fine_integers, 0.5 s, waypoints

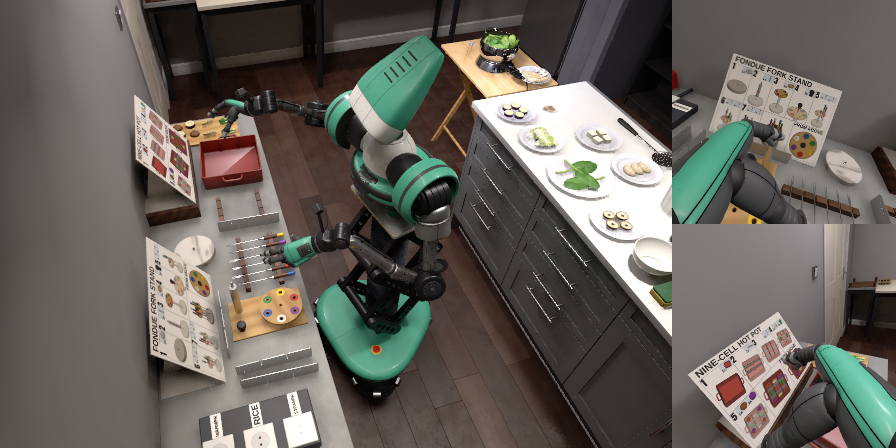R 409 -478 399, 73 -8 -67, 0 -99 12, 96, tips 15 -12 123, 24 105 124, 6 106 125, -10 40 67, -21 39 59. L 425 26 263, 22 -77 -59, -97 -25 -3, 96, tips 15 12 123, 24 -105 124, 6 -106 125, -10 -40 67, -21 -39 59. Base. Camera 759 955 1435, -34 -58 -74, -87 50 0
40878,-47763,39941,27789,724,12136,9600,1504,-1228,12299,2370,10538,12434,607,10619,12532,-1013,3980,6687,-2106,3872,5936,42452,2561,26305,18985,-14855,9813,9600,1504,1229,12298,2370,-10537,12435,589,-10614,12531,-1016,-4034,6657,-2104,-3878,5935,0,0,0

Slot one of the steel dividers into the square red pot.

40743,-47885,39951,27788,717,12158,9600,1493,-1193,12310,2377,10543,12432,543,10620,12532,-1021,3970,6688,-2074,3871,5937,42335,2463,26366,18991,-14867,9822,9600,1502,1195,12310,2377,-10543,12432,546,-10616,12531,-1021,-4049,6609,-2070,-3876,5934,1733,9888,228
